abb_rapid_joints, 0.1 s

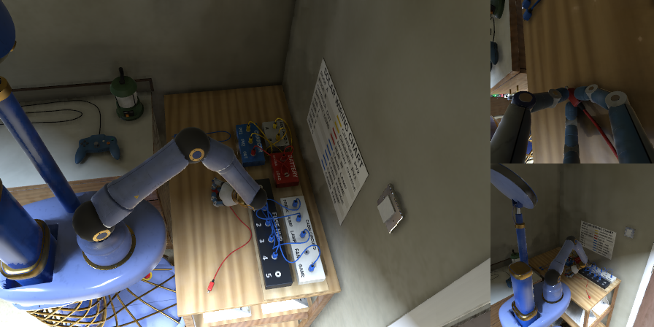R joints -24 58 -19 98 -120 -73 -163, 412 219 799, -46 57 -68, 42 -53 -73, 12, tips 0 -14 143, 12 5 143, -14 6 144. Torso joints 528. Base. Camera 350 -536 2098, 12 55 -83, 99 -15 4
MoveAbsJ [-23.7,58.2,-19.2,98.3,-120.3,-73.0,-163.2], vmax, fine, tool0;
g_MoveTo 12.1;
Set_thumb [0.0,-13.7,143.2];
Set_index [12.1,5.2,143.4];
Set_middle [-13.8,6.3,143.8];
Set_torso [528.1];
Set_base [0.0,0.0,0.0];

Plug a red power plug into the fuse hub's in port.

MoveAbsJ [-23.7,58.5,-19.1,98.1,-120.2,-72.9,-163.4], vmax, fine, tool0;
g_MoveTo 19.2;
Set_thumb [0.0,-10.7,146.2];
Set_index [17.0,9.2,146.4];
Set_middle [-18.9,10.4,146.3];
Set_base [0.1,0.1,0.0];
